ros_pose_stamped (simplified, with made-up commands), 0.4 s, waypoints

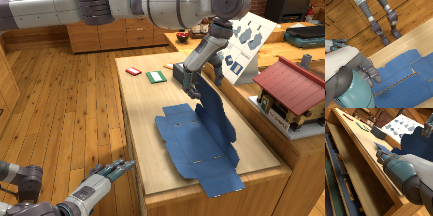R 480 -354 800, 21 23 -95, 66 68 31, 35, tips 72 128 92, 38 177 120, 6 190 126. L 842 -168 1019, 34 0 -94, 94 2 34, 58, tips 22 -18 153, 29 -97 155, 6 -97 154. Base. Camera 538 -760 1388, 21 79 -57, 96 -26 -1
right_pose: {position: {x: 0.4805, y: -0.3536, z: 0.8001}, orientation: {x: 0.370, y: 0.916, z: 0.146, w: 0.056}}
right_gripper: {position: 0.0353}
right_thumb: {thumb_x: 0.0722, thumb_y: 0.1279, thumb_z: 0.0916}
right_index: {index_x: 0.0376, index_y: 0.1775, index_z: 0.1196}
right_middle: {middle_x: 0.0061, middle_y: 0.1898, middle_z: 0.1259}
left_pose: {position: {x: 0.8416, y: -0.1684, z: 1.0188}, orientation: {x: 0.690, y: 0.703, z: 0.120, w: 0.121}}
left_gripper: {position: 0.0584}
left_thumb: {thumb_x: 0.0215, thumb_y: -0.0181, thumb_z: 0.1530}
left_index: {index_x: 0.0295, index_y: -0.0967, index_z: 0.1547}
left_middle: {middle_x: 0.0058, middle_y: -0.0971, middle_z: 0.1544}
base: {forward: 0.0000, left: 0.0000, turn_left: 0.000}

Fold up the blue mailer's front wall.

right_pose: {position: {x: 0.5021, y: -0.3318, z: 0.7967}, orientation: {x: 0.383, y: 0.912, z: 0.136, w: 0.055}}
right_thumb: {thumb_x: 0.0723, thumb_y: 0.1278, thumb_z: 0.0917}
left_pose: {position: {x: 0.8192, y: -0.1579, z: 1.0478}, orientation: {x: 0.620, y: 0.772, z: 0.098, w: 0.099}}
left_gripper: {position: 0.0588}
left_thumb: {thumb_x: 0.0217, thumb_y: -0.0173, thumb_z: 0.1531}
left_index: {index_x: 0.0294, index_y: -0.0965, index_z: 0.1547}
left_middle: {middle_x: 0.0058, middle_y: -0.0969, middle_z: 0.1543}
base: {forward: 0.0000, left: -0.0001, turn_left: 0.000}
